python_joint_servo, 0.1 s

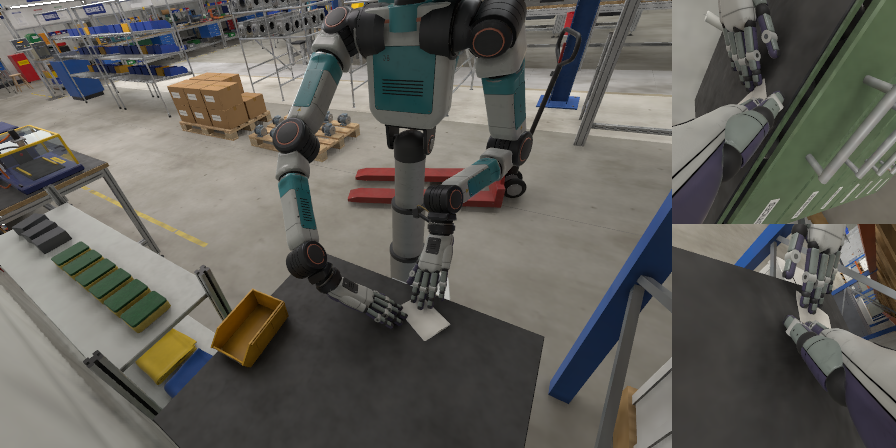R joints 55 4 -91 41 116 -48 -108, 494 87 962, 19 13 -97, -46 89 3, 30, tips 56 104 74, 26 144 86, 4 153 92, -17 141 93, -39 121 81. L joints -24 12 -12 119 -14 -66 7, 302 212 980, -9 31 -95, -99 10 13, 29, tips 55 -104 74, 26 -143 88, 4 -152 94, -18 -142 93, -39 -121 80. Torso joints 713. Camera 873 361 1643, -61 -49 -62, -55 83 -12
right.servo_j([0.952, 0.070, -1.595, 0.712, 2.016, -0.845, -1.882])
right.gripper.move(0.030)
right.move_thumb(0.056, 0.104, 0.074)
right.move_index(0.026, 0.144, 0.086)
right.move_middle(0.004, 0.153, 0.092)
right.move_ring(-0.017, 0.141, 0.093)
right.move_little(-0.039, 0.121, 0.081)
left.servo_j([-0.416, 0.218, -0.204, 2.085, -0.246, -1.159, 0.124])
left.gripper.move(0.029)
left.move_thumb(0.055, -0.104, 0.074)
left.move_index(0.026, -0.143, 0.088)
left.move_middle(0.004, -0.152, 0.094)
left.move_ring(-0.018, -0.142, 0.093)
left.move_little(-0.039, -0.121, 0.080)
torso.move(0.713)

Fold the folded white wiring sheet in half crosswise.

right.servo_j([0.955, 0.064, -1.612, 0.710, 1.998, -0.830, -1.863])
right.gripper.move(0.015)
right.move_thumb(0.056, 0.104, 0.075)
right.move_index(0.027, 0.138, 0.095)
right.move_middle(0.004, 0.148, 0.099)
right.move_ring(-0.018, 0.141, 0.093)
right.move_little(-0.039, 0.120, 0.081)
left.servo_j([-0.373, 0.225, -0.213, 2.103, -0.217, -1.257, 0.101])
left.gripper.move(0.021)
left.move_thumb(0.056, -0.104, 0.074)
left.move_index(0.029, -0.133, 0.098)
left.move_middle(0.007, -0.145, 0.103)
left.move_ring(-0.017, -0.141, 0.092)
